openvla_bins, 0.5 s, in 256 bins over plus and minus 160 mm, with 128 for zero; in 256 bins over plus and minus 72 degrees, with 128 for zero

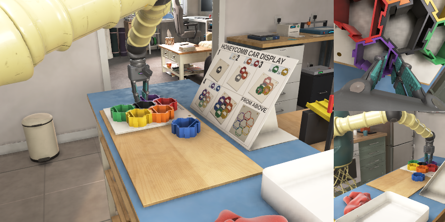R -108 -50 1222, 5 93 37, -94 17 -31, 20. Base. Camera 451, -4 -93 -37

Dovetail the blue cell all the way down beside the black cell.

128 126 127 128 128 128 74 128 128 128
